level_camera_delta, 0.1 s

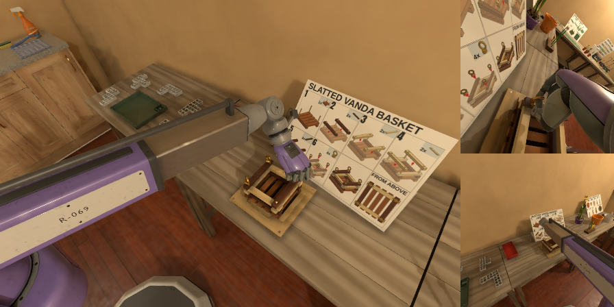R 122 604 439, 0 100 0, 56 0 -83, 0, tips 16 43 102, 20 52 101, 7 33 77, -8 30 69, -17 31 62. Base. Camera 1485, -10 73 68, 99 14 0

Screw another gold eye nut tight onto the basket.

R502499499500445500512t500481502i497520504m499502505r499501504l500501504 B500500500
